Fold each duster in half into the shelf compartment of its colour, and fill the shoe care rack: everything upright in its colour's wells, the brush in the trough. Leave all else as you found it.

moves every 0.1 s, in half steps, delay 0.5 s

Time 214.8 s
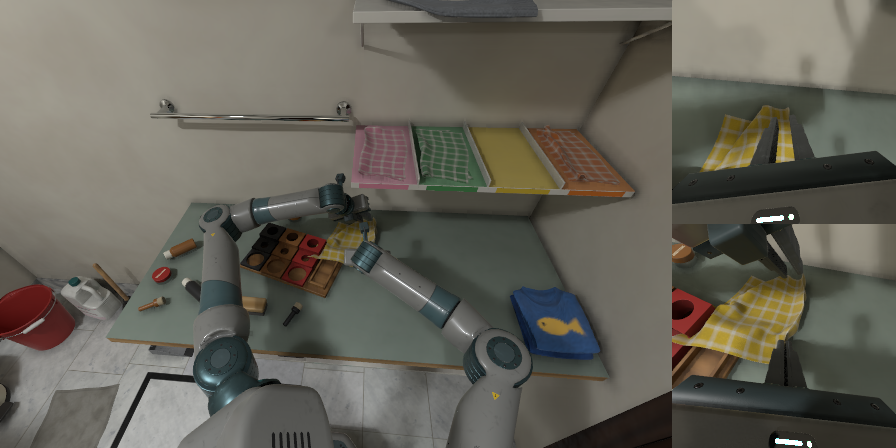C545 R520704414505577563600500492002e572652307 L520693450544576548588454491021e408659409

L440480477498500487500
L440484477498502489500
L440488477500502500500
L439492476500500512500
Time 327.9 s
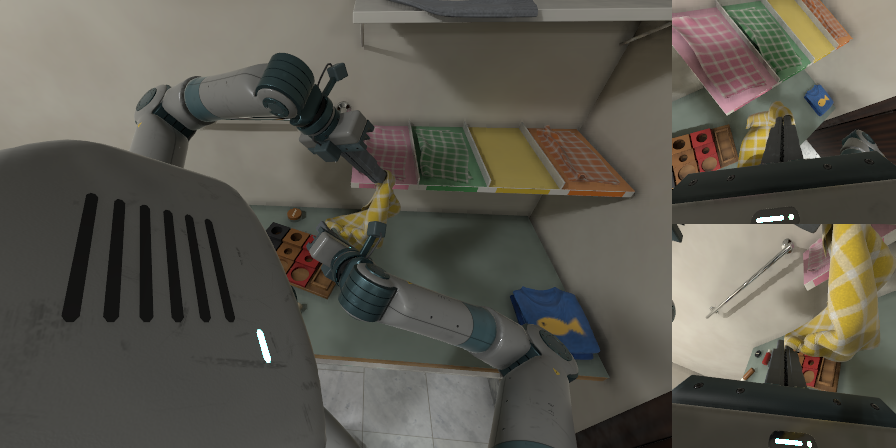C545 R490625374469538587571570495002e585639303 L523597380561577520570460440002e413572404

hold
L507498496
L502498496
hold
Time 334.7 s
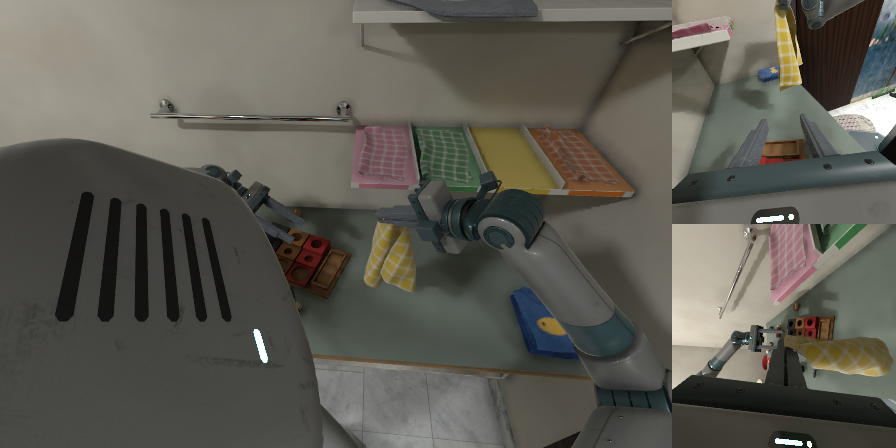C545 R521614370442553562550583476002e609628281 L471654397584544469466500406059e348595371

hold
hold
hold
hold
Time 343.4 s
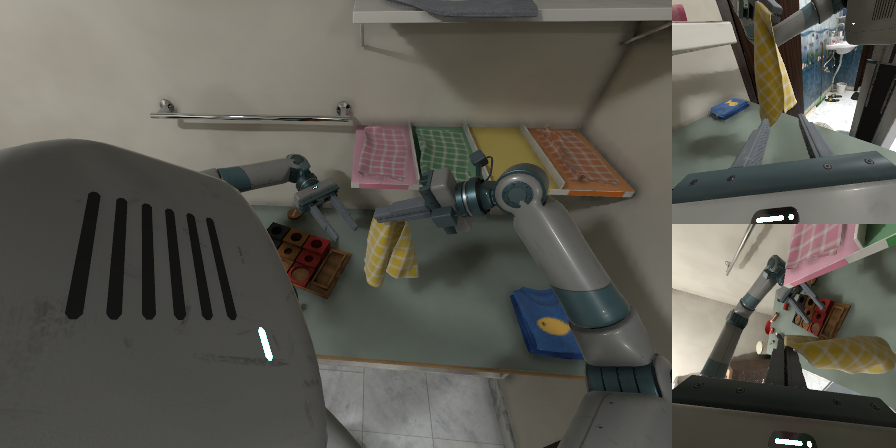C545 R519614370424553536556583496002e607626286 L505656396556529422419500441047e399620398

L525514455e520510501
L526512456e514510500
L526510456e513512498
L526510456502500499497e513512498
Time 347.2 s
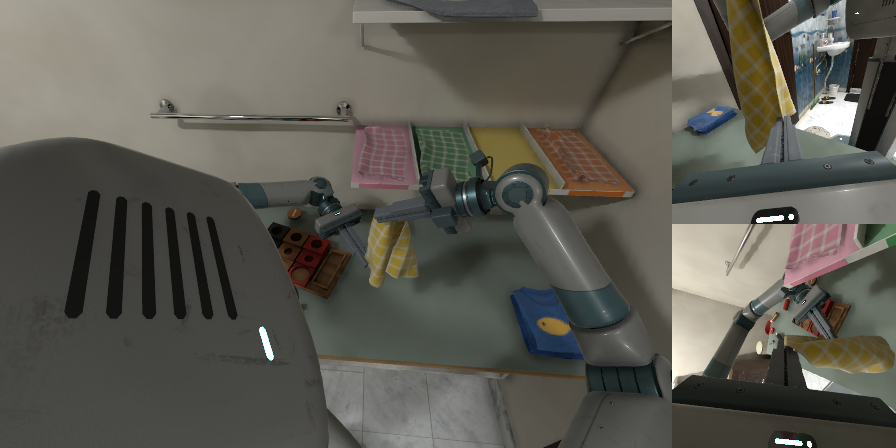C545 R519614370424553536556583496002e607626286 L518664375550527418415500448002e407627398

R503498493 L502498496503498501500
R506498491 L507498496504496499500
R511498483503502501500 L512498492509492499500
R513500477503504501500 L518498491512490497500
R515502471500506500500 L521498488515486497500
R518502469500508500500 L524498486517484496500
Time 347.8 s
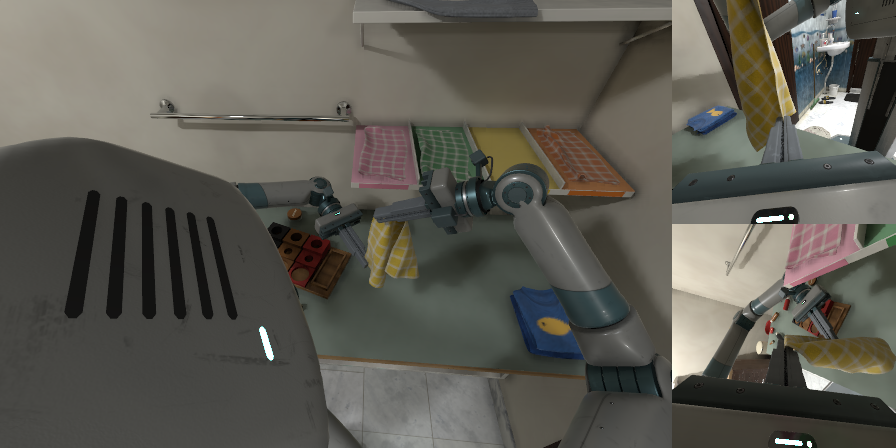C545 R519614370424553536556583496002e607626286 L518664375551527418415500447002e406627398

R520502468500508500500 L526498485518484498500
R520502468500508500500 L527498487518484498500e488484503
R519500466500506500500 L527498490519484497500e488482503
R519500466501506502500 L527498490518484495500e488482503
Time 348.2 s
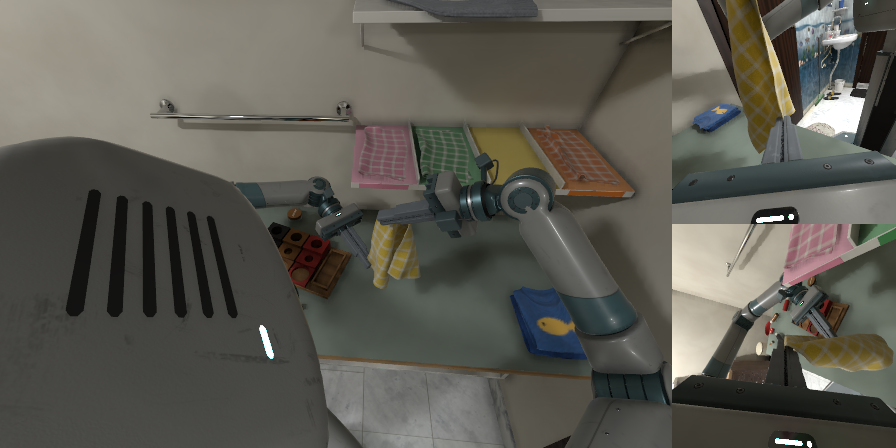C545 R521614367424553538556583496002e609627282 L520664374555532423418504443002e404626398

R520502468501508502500 L526498488518482495500e489486502
R520504468500508500500 L524498489517482496500
R522504469500508500500 L524496489518482498500
R522504469500506500500 L526498488518484498500
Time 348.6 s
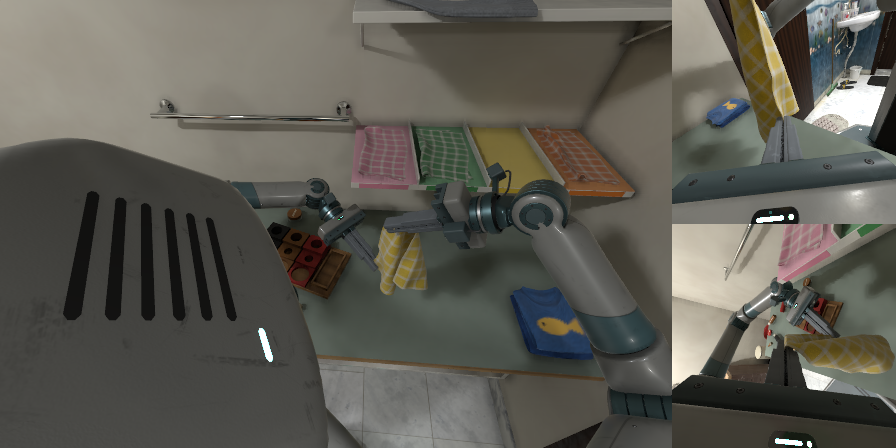C545 R525615362426553542556583493002e612628276 L525664372562539432424512437002e401624398

R521504470500508500500 L526496488519484497500
R520504468500508500500 L526496488518484495500
R518504469500508500500 L524496489517484496500
R518504469500506500500 L524496489518484498500
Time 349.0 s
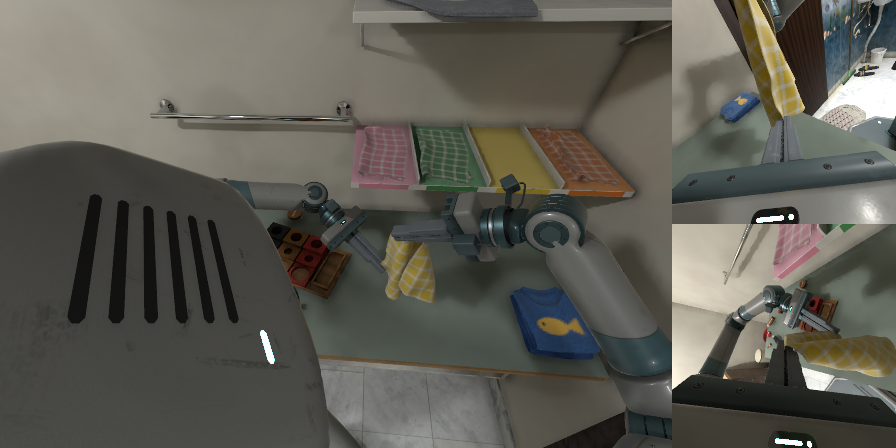C545 R528616357428553545555583490002e615630270 L529664371570544443431520431002e399621398

R521504470500506500500 L528494491518482498500
R523506470500508500500 L529492493519482500500
R526508471500508500500 L532492494517484501500
R528510470500508500500 L534490497517484503500
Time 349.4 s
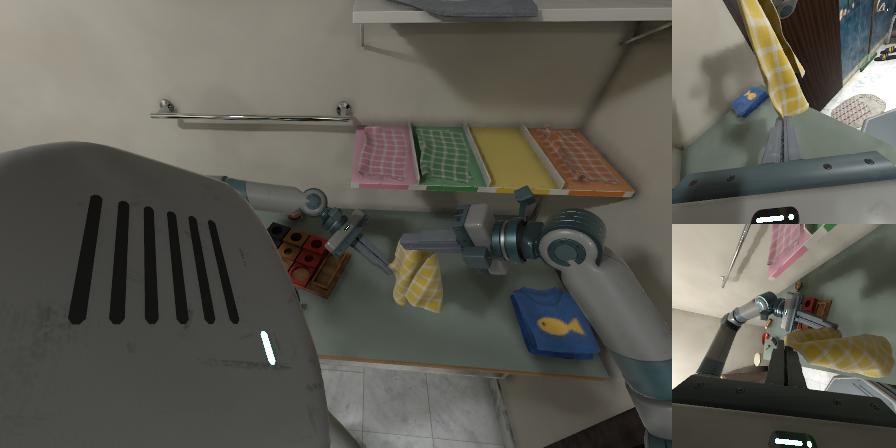C545 R532617352431553549554583488002e618630262 L534664369575548455438529427002e399617399

R531510470502508499500 L537490502516484506500e547496510
R531512470502508499500 L539490505517482508500
R531512470502508499500 L540488507517482508500
R531512470502508499500 L539488508517482508500
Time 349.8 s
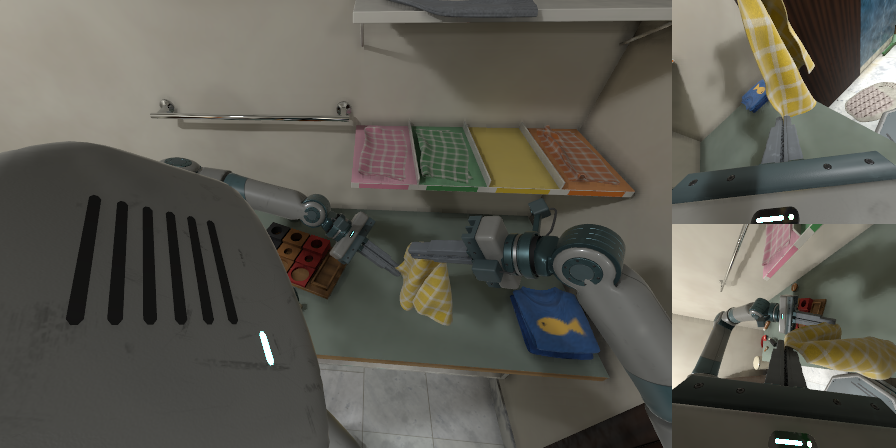C545 R536618347433553552554583485002e620631255 L539663368579552468446537425002e403610402

R529512471502510499500 L537488509516482506500
R529512471500510500500 L539488508516482506500
R529512471500510500500 L539488508516482506500
R532512472500508500500 L536486507517482508500
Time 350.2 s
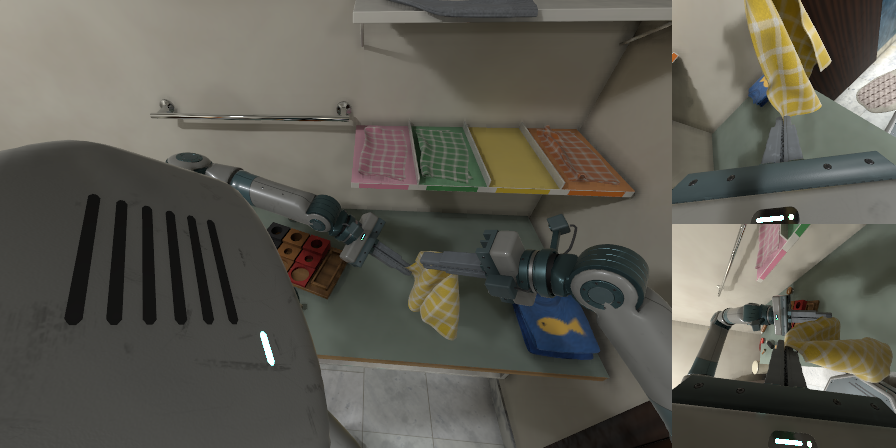C545 R541620343436553556554583483002e622631245 L545662369579558481451542424002e410611403

R533512474502508499500 L536486507517482508500
R533514474502508499500 L537486509516482506500
R531520475502508499500 L540486510516482506500
R532524476502508499500 L541486511514484507500
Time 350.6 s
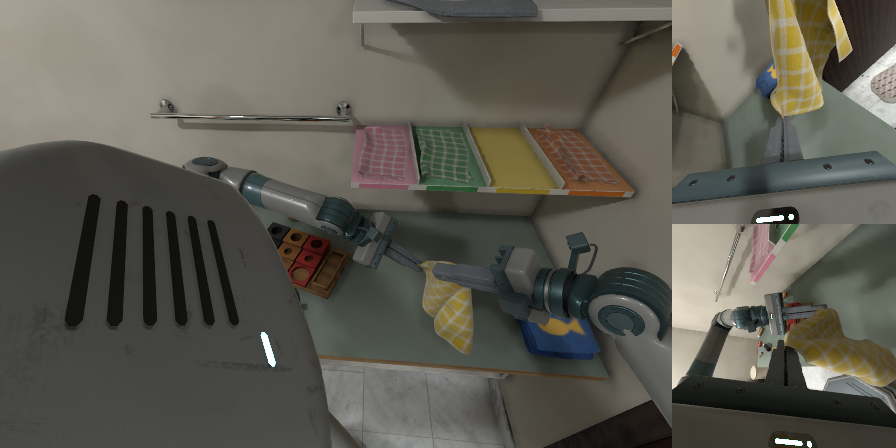C545 R547622338439553559553583480002e623632235 L552660371578562494457547423002e420614404

R534532482502510499500 L544484516514488507500
R537538487499510498500 L546484520514494507500
R538546492499512498500 L550484525513496506500
R539550494499512498500 L552484528513498506500e562472495
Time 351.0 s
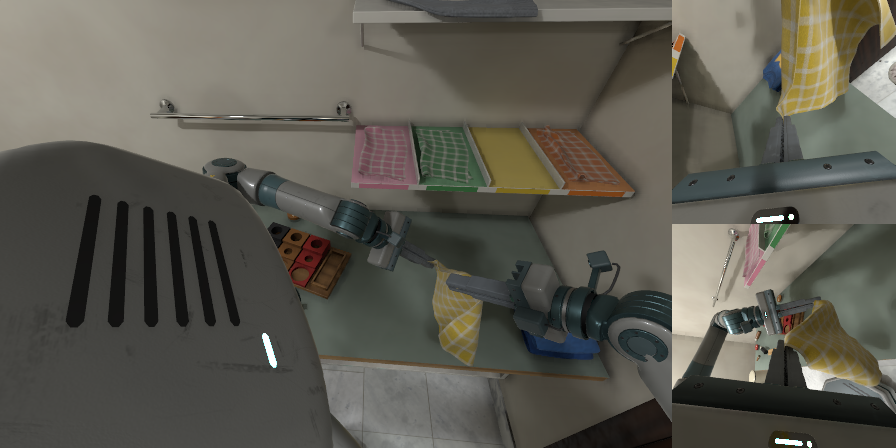C545 R553625334442552563552583479002e623631224 L559658372575566508462553424002e432615404

R538552496502512499500 L554484527512500507500e559470495
R538552499502512499500 L555480526512500507500e561466494
R536550500501510497500 L551480526511500505500
R532544501501510497500 L545480525509500503500
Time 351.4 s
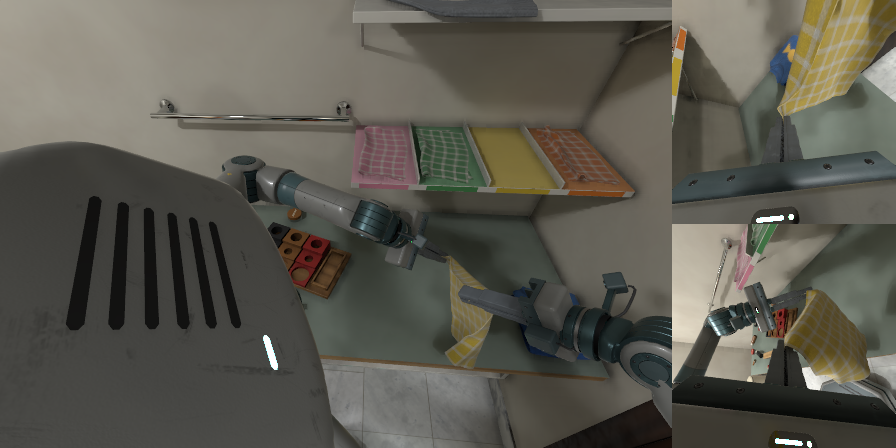C545 R559632331446552566551583476002e622632215 L567655376572568517464557426002e444612404

R524534501 L535484520508500502500
R517524501500506500500 L523486513507500503500
R509512499 L512492507
hold
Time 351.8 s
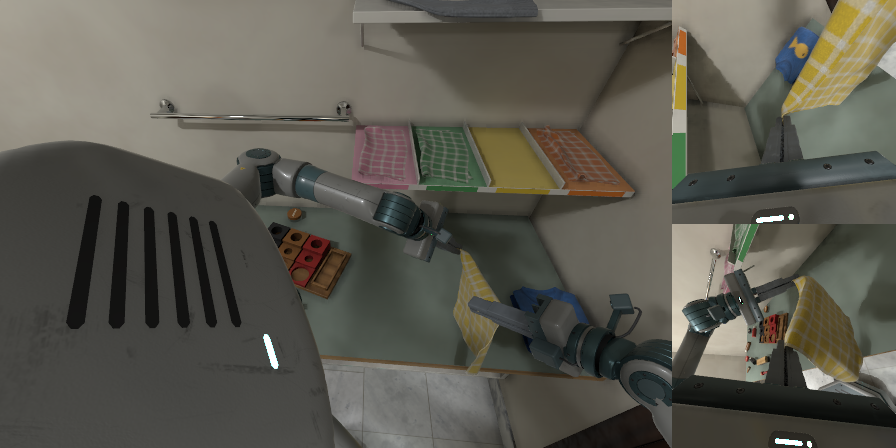C545 R566641331451552570550582473002e620633207 L577653380569569522461560430002e454606403

hold
hold
hold
hold
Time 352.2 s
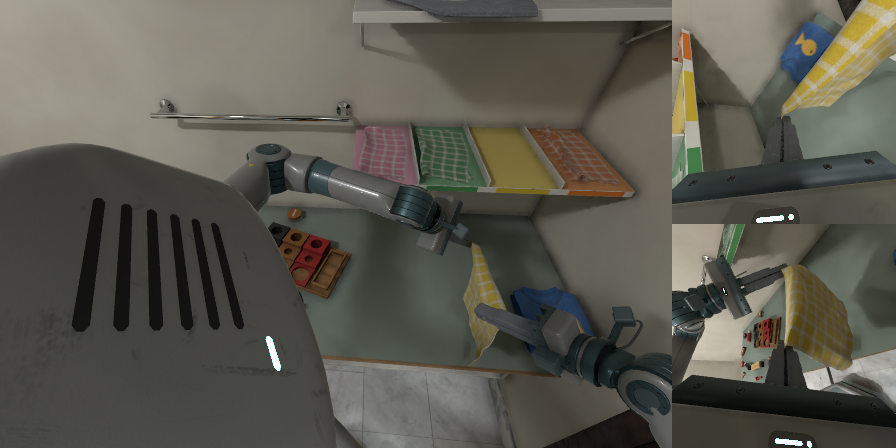C545 R570646331454552572549582472002e619634203 L582651383567570524460562433002e459604402

hold
hold
hold
hold
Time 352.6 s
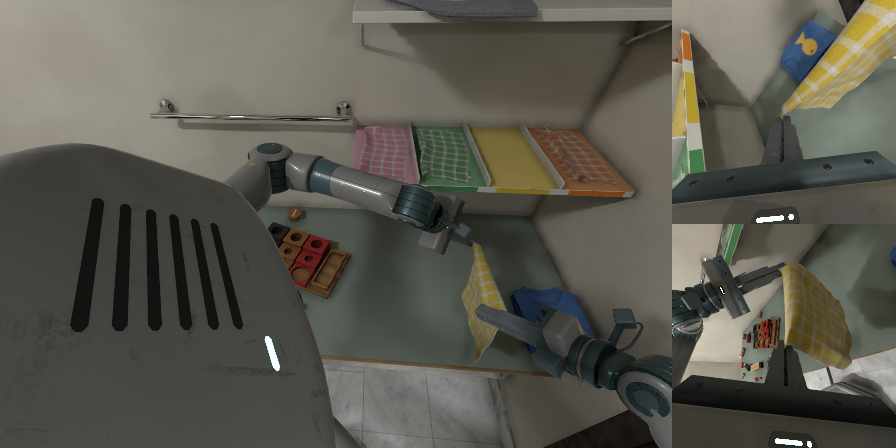C545 R570646331454552572549582471002e619634203 L582651383567570524460562433002e459604401

hold
R497498499
hold
hold
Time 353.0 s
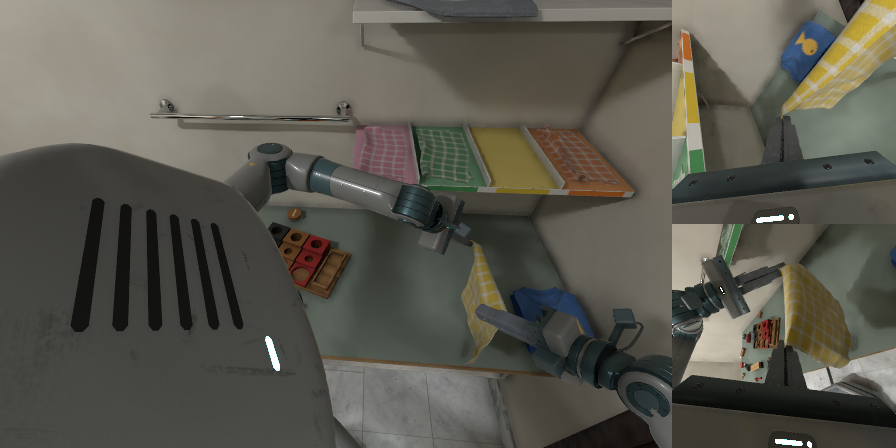C545 R570646331454552572549582471002e619634203 L582651383567570524460562433002e459604401

hold
hold
hold
hold
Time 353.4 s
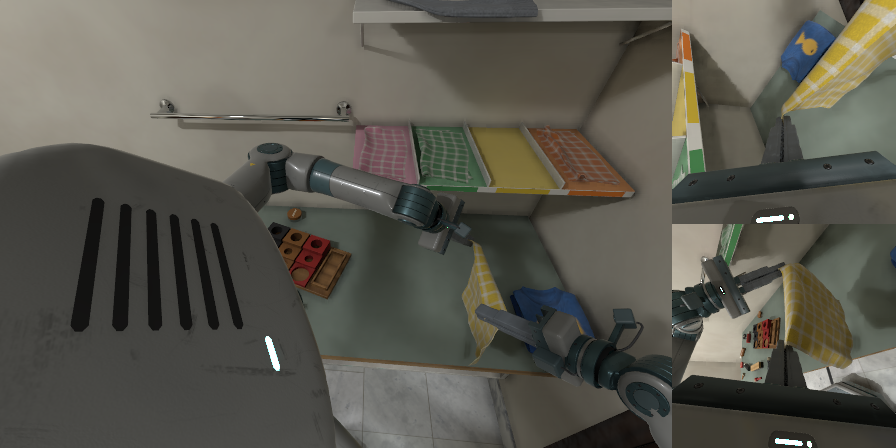C545 R570646331454552572549582471002e619634203 L582651383567570524460562433002e459604401

hold
hold
hold
hold
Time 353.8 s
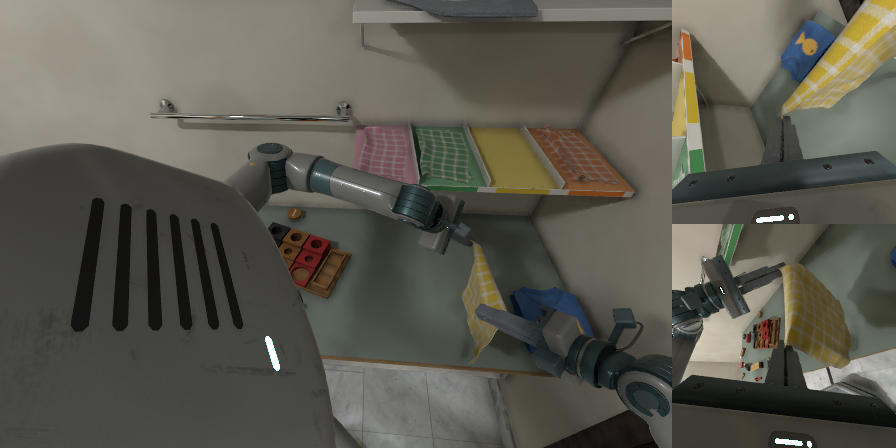C545 R570646331454552572549582471002e619634203 L582651383567570525460562433002e459604401

hold
R496504501499500498500 L496504501
R492512503 L492510503
R489524505 L489522505499500498500
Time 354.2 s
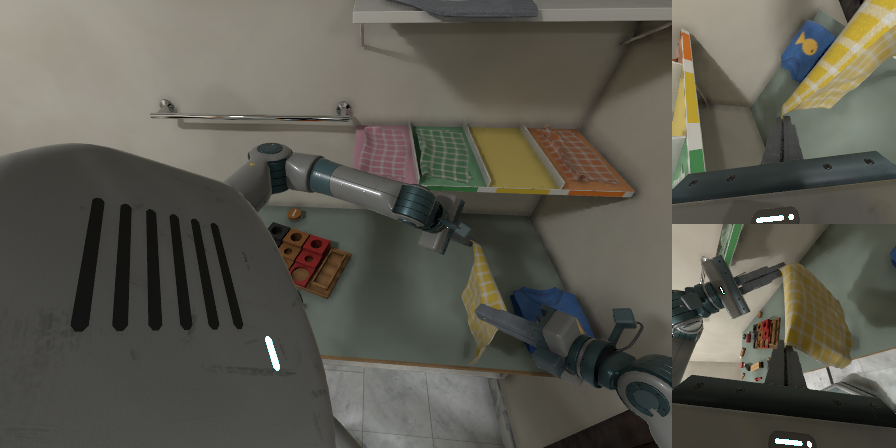C545 R570646331454552572549582471002e619634203 L582651383567570525460562433002e459604401

R484534508499500496500 L483532507499502498500
R475538509 L474540508
R466540510498500494500 L465542509500504500500
R459540510 L458540509
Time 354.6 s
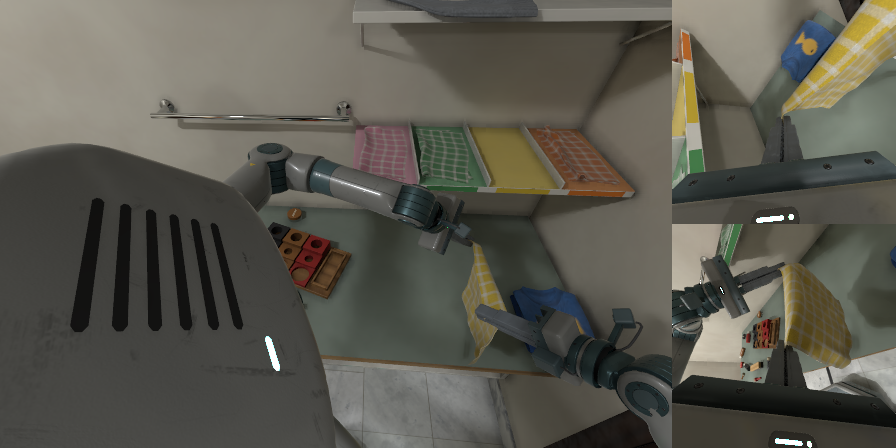C545 R570647332454553572549582471002e619635204 L582652383567570525460562433002e459604401

R453538512499500496500 L453538509500504500500
R451536513499500496500 L452534510499504498500
R449534514499500496500 L450532511499504498500
R448534512 L450532511500504500500
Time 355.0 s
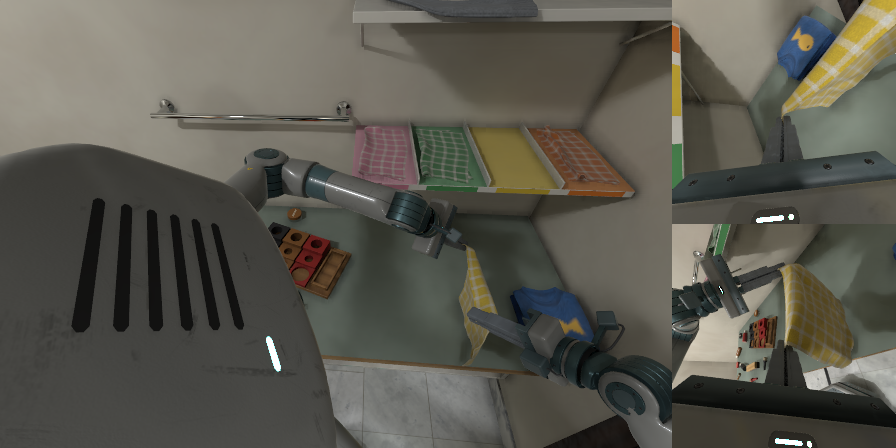C545 R567654333455554571551581471002e617639205 L579658385568570523459562433002e455608402

R450536511498500497500 L451532513500504500500e448510505
R452538510498500497500 L450536511500504500500e452508503
R453540509499498496500 L452538510500504500500e451514501
R453542509499498496500 L452540510e450518500
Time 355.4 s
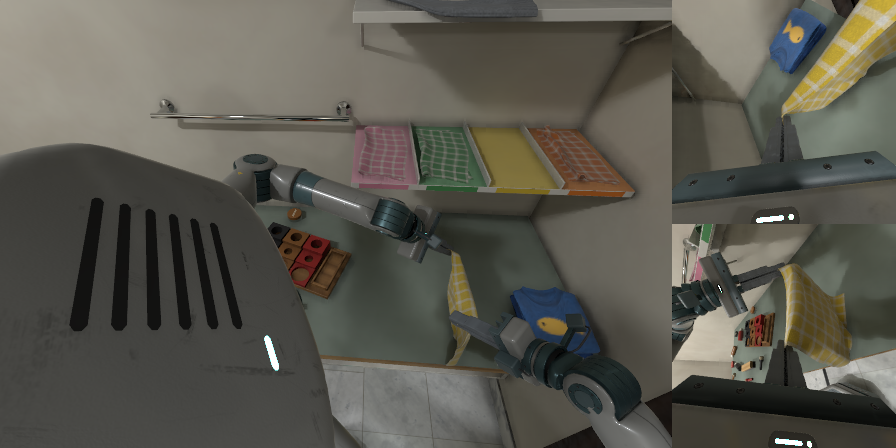C545 R559660335456555571553580471002e614646210 L571665386569569522458562434002e446612403

R455542508 L453540509502504499500
R455542508499500496500 L455540508
R455542508 L455540508500504500500
R454544506499500496500 L456540505
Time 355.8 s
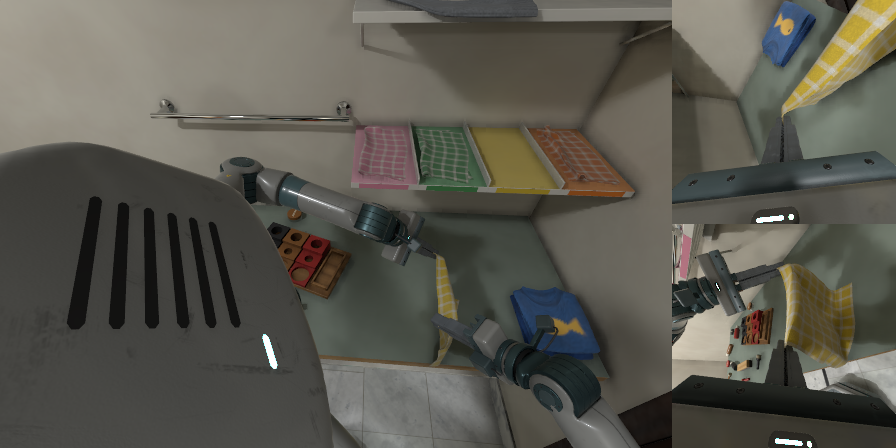C545 R551667337457557570555578470002e610653214 L563671389569569520457562435002e437614404

R455544508 L457538507500504500500
R457544507498500497500 L457538507
R458542509 L453538509500504500500
R455540508499500496500 L453538509
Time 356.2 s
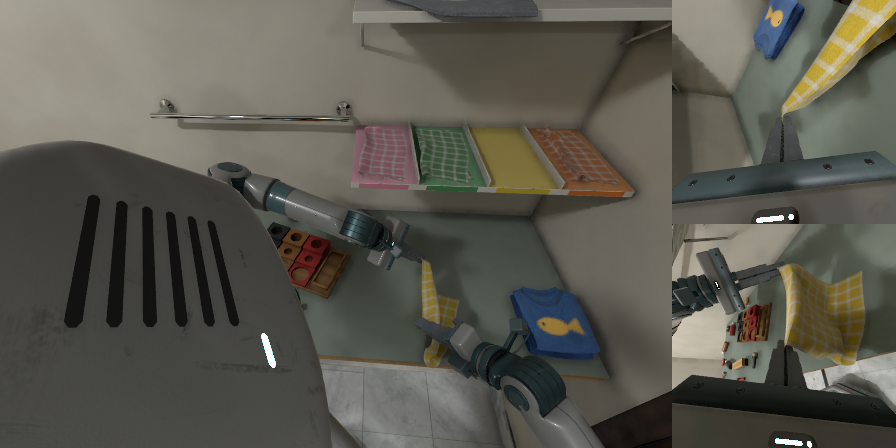C545 R543675339458558570557577471002e605660217 L555678390570569519455562436002e428618403

R453540509 L453538509500504500500
R451536509499500496500 L453536509
R451534509 L453536509502504499500
R451534509499500496500 L452536507
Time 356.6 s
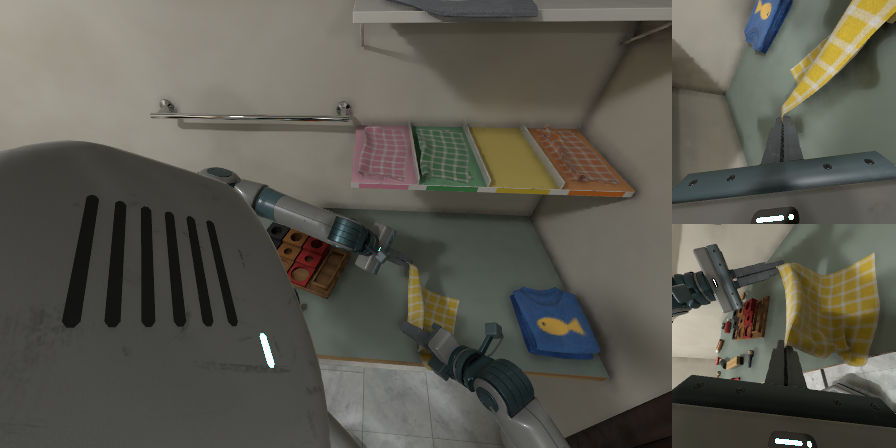C545 R536682341459559569558576470002e598667220 L548685392570569517454562437002e420621402

R451536509 L452534507500504500500
R449538507499498496500 L451534506
R451540506 L452534507500504500500
R454536506 L456532505
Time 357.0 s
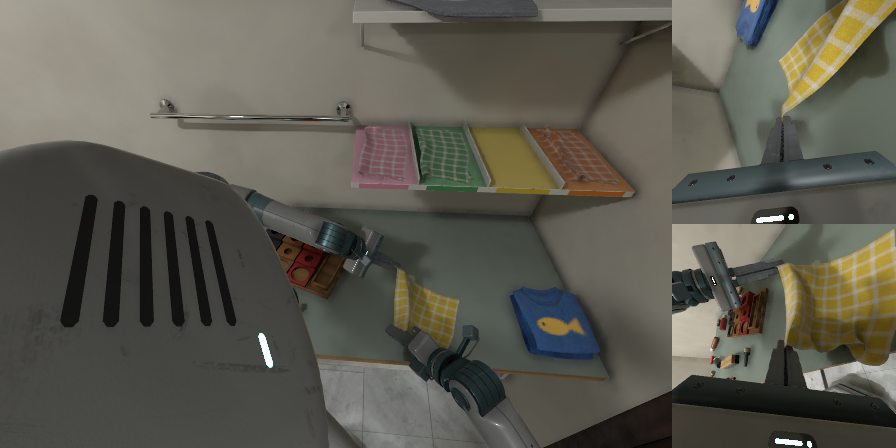C545 R528689342460560569559575470002e591674223 L540692394570569516453562437002e412623401

R461532506499500498500 L460530505500504500500
R469524504 L469522504
R479516504499500498500 L477514501
R489506502 L487506499
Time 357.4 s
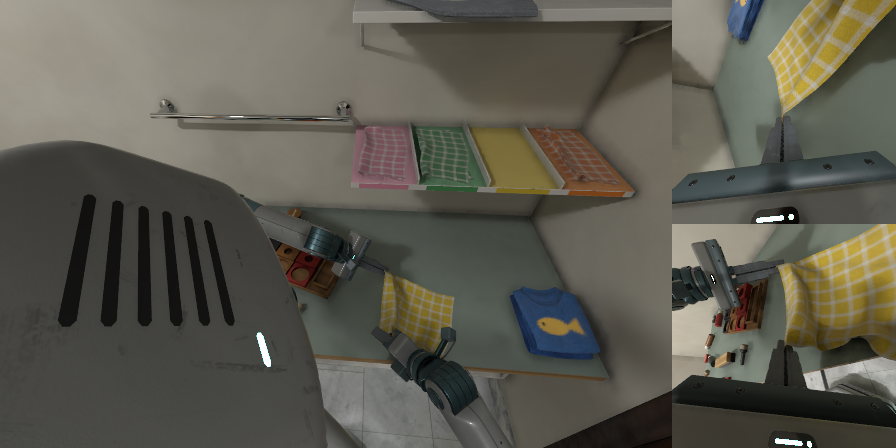C545 R519696344460561569561573470002e583680225 L532698395571569515452562438002e405624399

R496502501
hold
L499498498
hold
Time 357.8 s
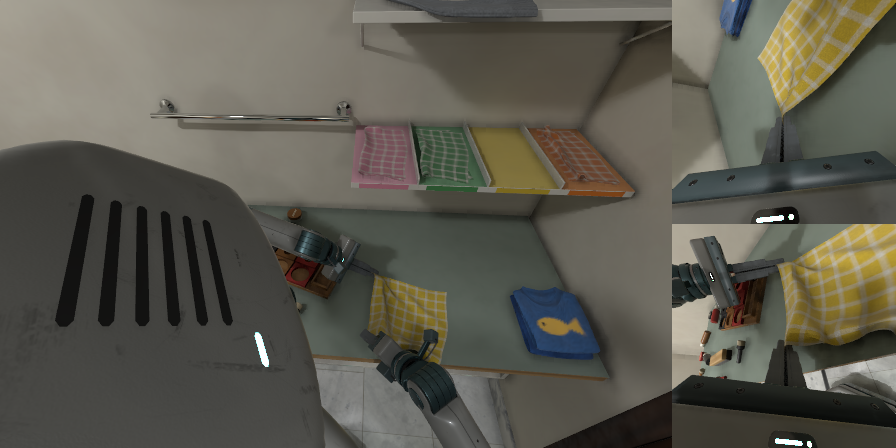C545 R513701345461562568562573470002e577683227 L526702396571569513451562439002e400624397

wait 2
R497496499
R494496502502502499500 L500498500
R489496505502504499500 L498498501502502499500
R483498507500508500500 L497500502502504499500
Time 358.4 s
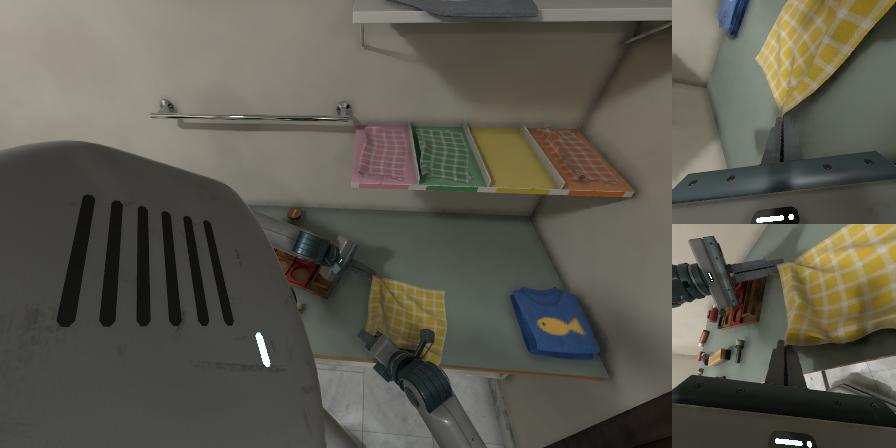C545 R513701346461562568562572470002e577683227 L525703396571569513451562439002e399624397

R478500507500510500500 L497500502
R475502509500510500500 L497500502501506502500
R473502510500510500500 L497500502501506502500
R475502509500510500500 L497498502501506502500
R474500508500510500500 L498498501
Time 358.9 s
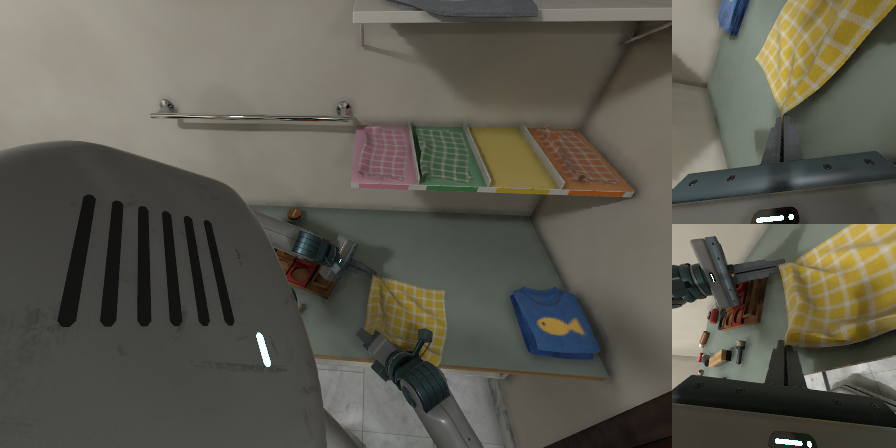C545 R511701347462561569562573469002e574685228 L525703397571569513450563440002e399624397

R475498509502510499500 L498498501500504500500
R477500508502510499500 L498500501500504500500
R478500507502510499500 L497498502500506500500
R483500504
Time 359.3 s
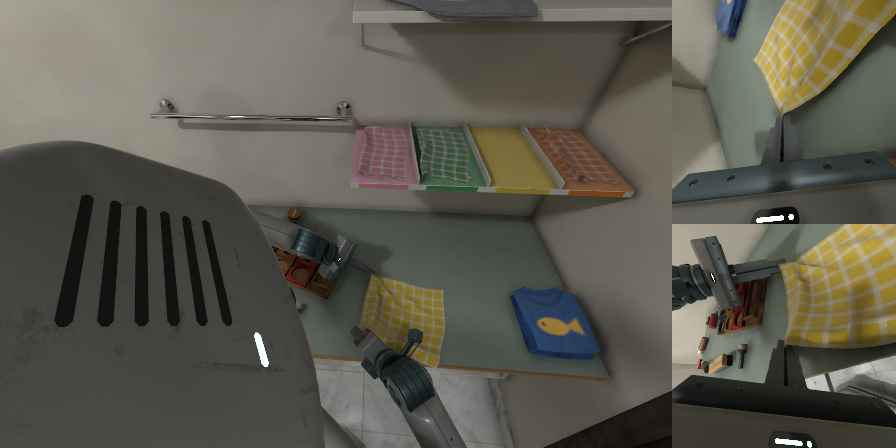C545 R507702349466562571560572465002e566689229 L524703397571569511448562442002e399622398

R487498502500504500514 L497498499501502502514
R494496499 L499494498
R497492499 L502490499
hold
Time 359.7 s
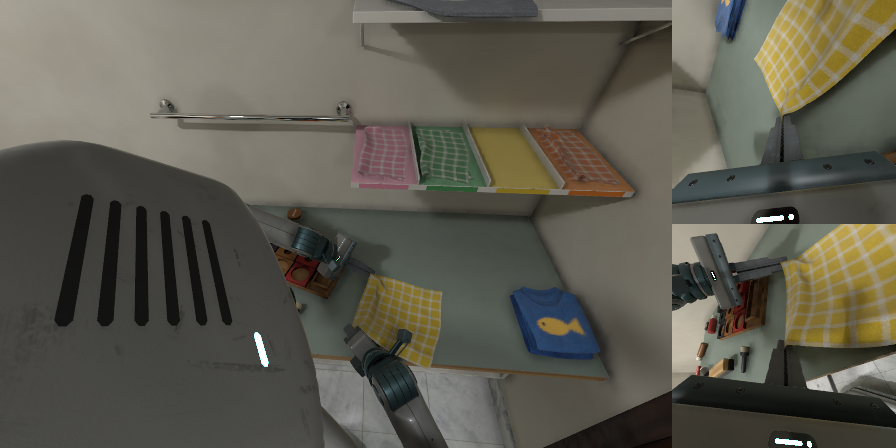C545 R503702350471561573558573462002e558692230 L524703398571569509447562443002e399621398

hold
R501496497
L498496497500500500505
R503492491500500500505 L495492496
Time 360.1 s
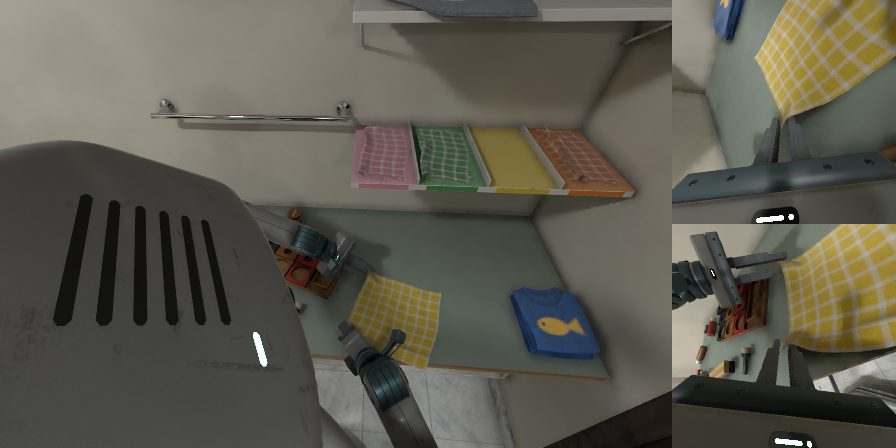C545 R501701351472561574557572461016e555693231 L523703398571570509446562443016e399619399

R505488485500500500504 L489488498502500499504
R507482478 L483482497
R510480475e517496489 L477478494500500500505
R512474471e518494488 L474472493
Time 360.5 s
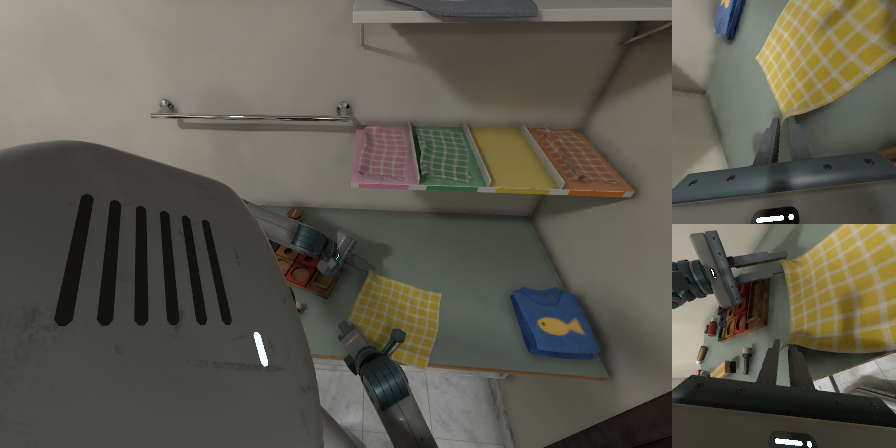C545 R501701351472561574557572461016e555693231 L523702398571570509446562443016e399619399

R514470467500500500504e520494487 L473466492
R513466465e517494486 L470464494
R514464462e517494486 L470460494500502500504
R513460465e518494491 L470456494
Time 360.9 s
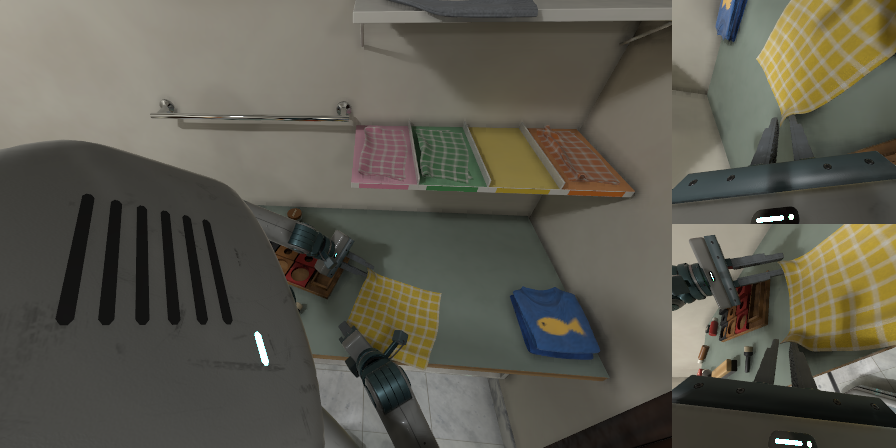C545 R502699348472561574557572461020e556692229 L521700398571570509446563444022e396617398

R512460468e517494496 L473454492
R508470480e511496502 L480466494
R505482489500500500505e507498503
R502494496e504500502
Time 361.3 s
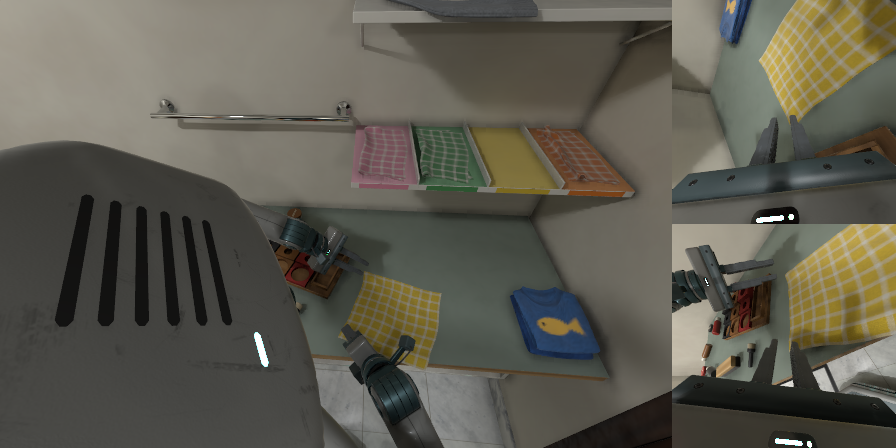C545 R504693343472561574557572461024e559691227 L516694397571570509446562443026e390613397

Re501500502
R501498497500500500497
hold
hold
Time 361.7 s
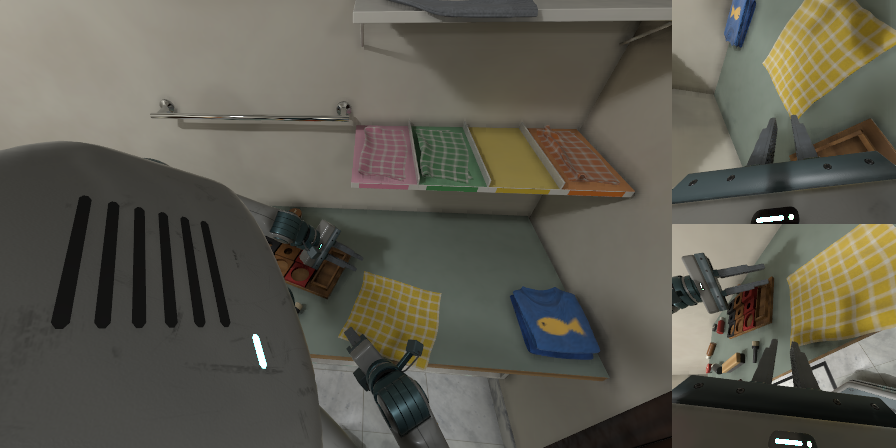C545 R506688339472562574557572461024e561691226 L512689397571570508446562444026e386608397

hold
hold
B500500495
B500499482
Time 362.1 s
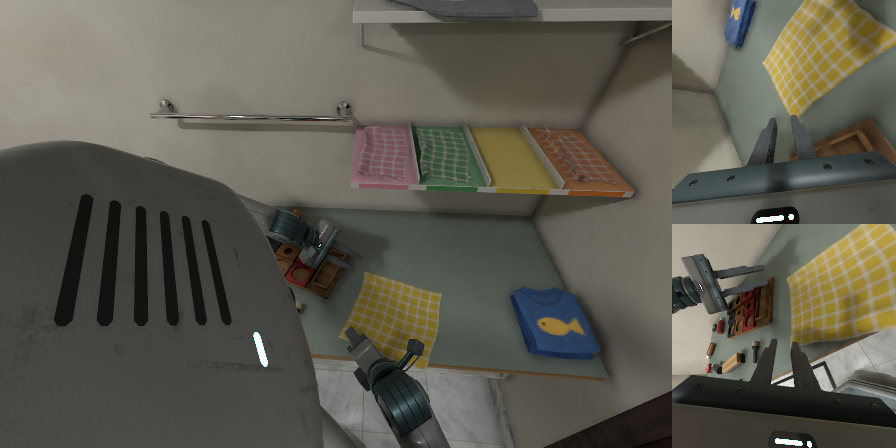C545 R506688339472562574557572461026e561691226 L512689397571570508446562444026e386608397

B500499465
B499499450
B499498442
B499498442
B500498449
B500499462
